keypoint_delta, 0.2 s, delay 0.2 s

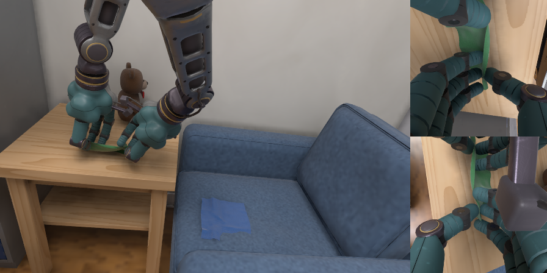R -172 468 724, -51 78 36, 11 -36 93, 0, tips 0 -13 232, 37 1 233, 0 14 236, -37 1 233. L -317 472 743, -18 95 24, -12 22 -97, 0, tips 0 24 230, 37 -1 233, 0 -4 234, -37 -1 233. Camera 1128, 7 47 88, 99 -15 0

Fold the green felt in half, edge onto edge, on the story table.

R499513465494496501494492509t500507497i500500500m500492497r500500500 L502519459488494518488491518t500498499i500500500m500503498r500500500
